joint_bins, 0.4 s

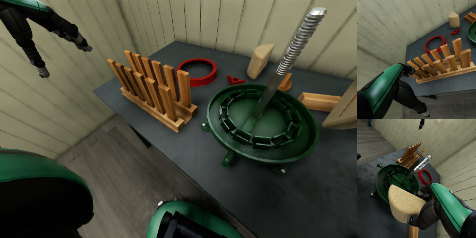R joints 110 69 -63 108 -64 82 148, 500 -211 233, 9 -1 -100, 27 96 1, 46, tips 14 10 124, 20 72 126, 4 71 125, -13 69 122, -28 68 109. L joints 19 72 56 127 88 -113 23, 379 402 275, 0 0 -100, -100 0 0, 96, tips 15 12 123, 21 -106 124, 4 -106 125, -13 -107 122, -28 -104 102. Torso joints 106. Base. Camera 218 34 381, 52 32 -79, 37 -92 -13

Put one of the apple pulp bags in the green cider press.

125 108 124 113 138 134 141 83 128 128 128 128 128 128 128 128 128 128 128 128 128 128 128 128 128 128 128 128 128 128 255 128 128 128 128 128 128 128 128 128 128 128 128 128 128 128 128 128 128 128
